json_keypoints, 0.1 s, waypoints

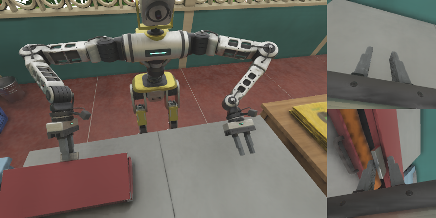R 457 -377 149, 70 -2 -71, 71 -1 70, 24. L 542 283 105, 92 2 -39, 2 -100 0, 34. Base. Camera 735 -98 646, -65 13 -75, 18 98 2
{"right": {"points": [372.9, -373.9, 235.0, 441.4, -376.3, 134.0, 472.8, -376.8, 165.0]}, "left": {"points": [432.0, 281.5, 151.9, 543.0, 256.5, 105.2, 542.0, 310.2, 105.0]}, "base": [0.0, 0.0, 0.000]}

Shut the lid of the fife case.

{"right": {"points": [362.2, -374.0, 215.8, 433.4, -376.1, 116.7, 464.0, -376.8, 148.5]}, "left": {"points": [432.0, 280.5, 151.8, 543.0, 256.4, 104.6, 541.6, 310.1, 104.4]}}
